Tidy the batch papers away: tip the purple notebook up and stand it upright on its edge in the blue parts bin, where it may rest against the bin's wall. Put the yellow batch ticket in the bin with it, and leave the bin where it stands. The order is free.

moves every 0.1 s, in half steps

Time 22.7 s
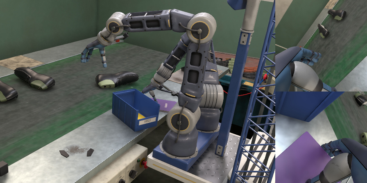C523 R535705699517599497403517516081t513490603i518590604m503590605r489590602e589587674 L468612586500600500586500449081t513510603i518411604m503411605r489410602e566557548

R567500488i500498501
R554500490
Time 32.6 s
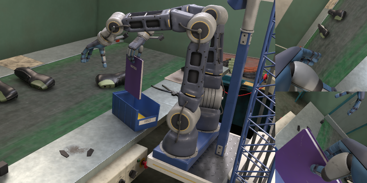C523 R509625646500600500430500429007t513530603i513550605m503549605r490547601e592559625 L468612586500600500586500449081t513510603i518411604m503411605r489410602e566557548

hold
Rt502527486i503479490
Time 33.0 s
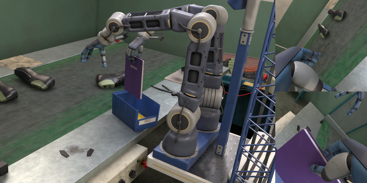C523 R509625646500600500430500429007t512530603i517550605m504549605r490548602e592559625 L468612586500600500586500449081t513510603i518411604m503411605r489410602e566557548

R506518499499490504500i500481491
R505542497499488506500i499482492
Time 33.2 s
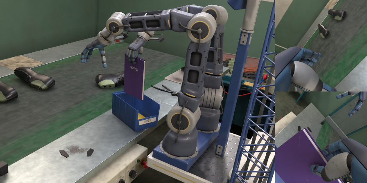C523 R509627646498600500432499426007t512530603i517550605m504549605r490548602e592559627 L468612586500600500586500449081t513510603i518411604m503411605r489410602e566557548

R499570494499492504500
R493588491
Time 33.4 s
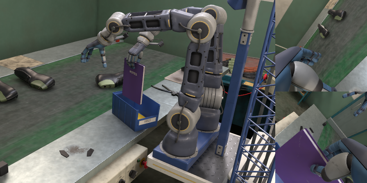C523 R509635645497600499435497424007t512530603i515550605m504549605r490548602e592561632 L468612586500600500586500449081t513510603i518411604m503411605r489410602e566557548

R491594491i501480491
R493586491
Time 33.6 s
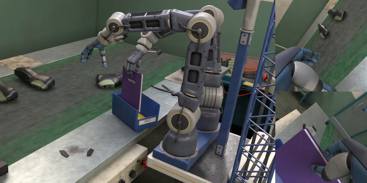C523 R508646644497600499435497424007t512530603i516550605m504549605r490548602e591563639 L468612586500600500586500449081t513510603i518411604m503411605r489410602e566557548

R495570493
R497552493t502528486i499482492
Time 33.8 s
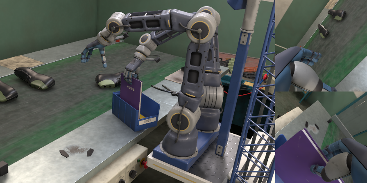C523 R507654643497600499435497424007t512530603i518550605m504549605r490549602e589566645 L468612586500600500586500449081t513510603i518411604m503411605r489410602e566557548

R499536496
R498526498
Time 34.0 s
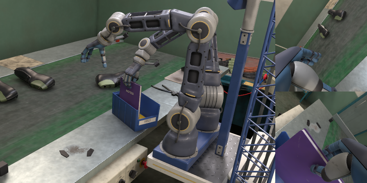C523 R507659643497600499435497424007t512530603i517550605m504549605r490549602e588567648 L468612586500600500586500449081t513510603i518411604m503411605r489410602e566557548

R500522498
R497516495502498498500
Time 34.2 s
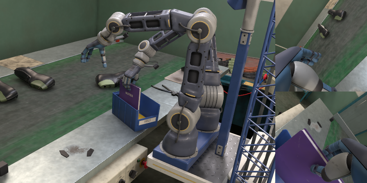C523 R507662643497600499435497424007t512530603i517550605m504549605r490549602e587569650 L468612586500600500586500449081t513510603i518411604m503411605r489410602e566557548

R488504488505498493500
R482500485508500489500
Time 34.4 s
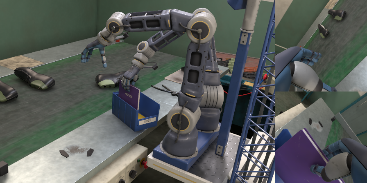C523 R505663642499600501436500423007t512530603i517550605m504549605r490548602e585569650 L468612586500600500586500449081t513510603i518411604m503411605r489410602e566557548

R482500485510500489500
R487500490507500493500
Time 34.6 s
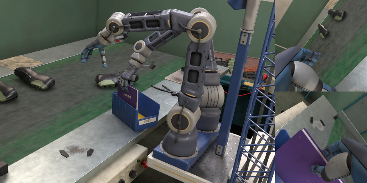C523 R503663641503600504436505424007t512530603i517550605m504549605r490548602e581568648 L468613586500600500586500449081t513510603i518411604m503411605r489410602e566557548

hold
hold
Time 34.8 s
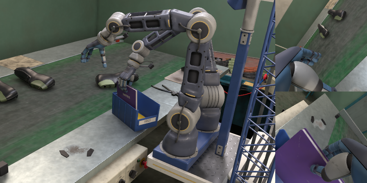C523 R503663640505600505436507424007t512530603i517550605m504549605r490548602e580568647 L468613586500600500586500449081t513510603i518411604m503411605r489410602e566557548

hold
Rt501515495i500490497m500496498r500499500
Rt499500500i500499500m500499500r500499500
Rt500498500i500502500m500502500r500502500
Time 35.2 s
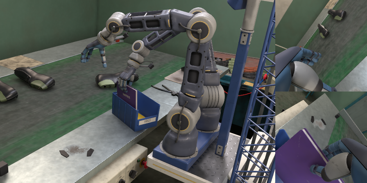C523 R503663640505600506436507424008t512529604i517550606m504549605r490548602e580568647 L468612586500600500586500449081t513510603i518411604m503411605r489410602e566557548

Rt500496500i500504500m500504500r500504500
Rt500490500i500511500m500511500r500512500
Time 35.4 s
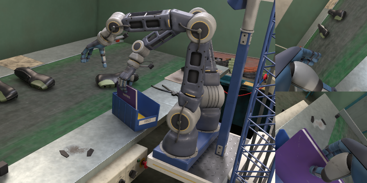C523 R503663640505600506436507424012t512527604i517552605m504551605r490550602e580568647 L468612586500600500586500449081t513510603i518411604m503411605r489410602e566557548

R502500498t500487500i500512499m500512500r500510500
Rt500491500i500508499m500509500r500509500
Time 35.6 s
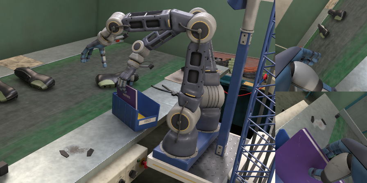C523 R503663640505600505436507424026t512520604i517559605m504558605r490557602e580568647 L468612586500600500586500449081t513510603i518411604m503411605r489410602e566557548

Ri500503500r500505500
hold
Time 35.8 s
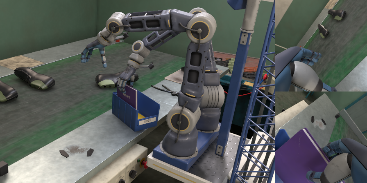C523 R503663640505600505436507424034t512516604i517563605m504562605r490561602e580568647 L468612586500600500586500449081t513510603i518411604m503411605r489410602e566557548

Rr500502500
R500486498
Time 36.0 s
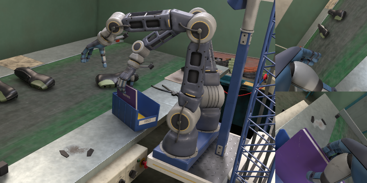C523 R503663640505600505436507424034t512516604i517563605m504562605r490562602e580568647 L468612586500600500586500449081t513510603i518411604m503411605r489410602e566557548

R498468498
R500446500t500501501
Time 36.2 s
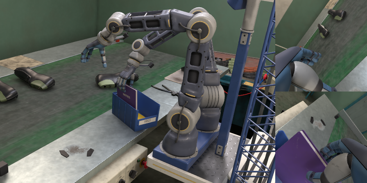C523 R502660640504600505436507424034t512516604i517562605m504562605r490563602e581567645 L468612586500600500586500449081t513510603i518411604m503411605r489410602e566557548

R503430505
R511428520
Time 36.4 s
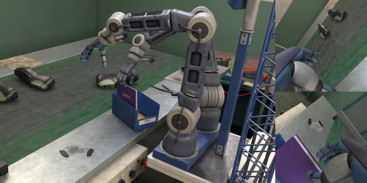C523 R502653640504600506436507424034t512516604i517562605m504562605r490563602e583565641 L468612586500600500586500449081t513510603i518411604m503411605r489410602e566557548

R525438545
R538450565
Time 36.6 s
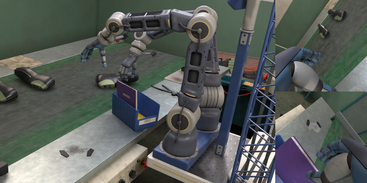C523 R505646645504600506436507424033t512517605i517562605m504562605r490563602e586563638 L468612586500600500586500449081t513510603i518411604m503411605r489410602e566557548

R543460572
R542466567500500498500
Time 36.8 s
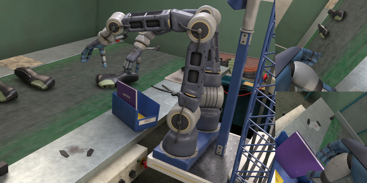C523 R509641653504600505436507424033t512517605i517562605m504562605r490563602e589563638 L468612586500600500586500449081t513510603i518411604m503411605r489410602e566557548

R537470561
R531474549
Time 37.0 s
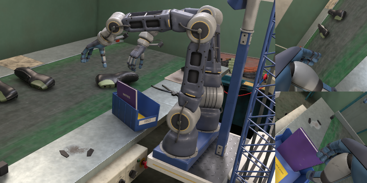C523 R513638660505600506436507424033t512517605i517562605m504562605r490563602e590563638 L468612586500600500586500449081t513510603i518411604m503411605r489410602e566557548

R523482536
R515488521
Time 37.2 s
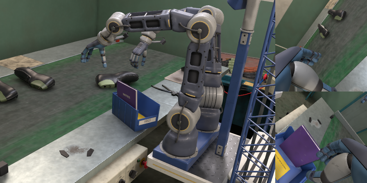C523 R516636664505600506436508424033t512517605i517562605m504562605r490563602e591563639 L468612586500600500586500449081t513510603i518411604m503411605r489410602e566557548

R507494507
hold
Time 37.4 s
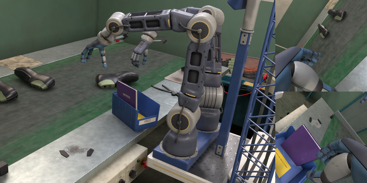C523 R517635665505600506436508424033t512517605i517562605m504562605r490563602e591563639 L468612586500600500586500449081t513510603i518411604m503411605r489410602e566557548

hold
hold
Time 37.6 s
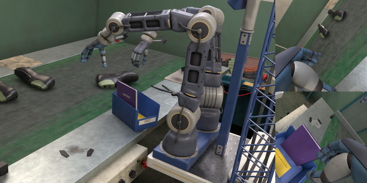C523 R517636665505600506436508424033t512517605i517562605m504562605r490563602e591563639 L468612586500600500586500449081t513510603i518411604m503411605r489410602e566557548

hold
hold
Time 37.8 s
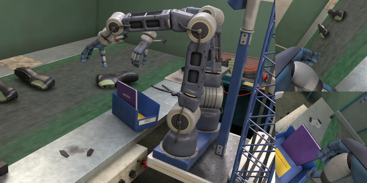C523 R517636665505600506436508424033t512517605i517562605m504562605r490563602e591563639 L468612586500600500586500449081t513510603i518411604m503411605r489410602e566557548

hold
hold
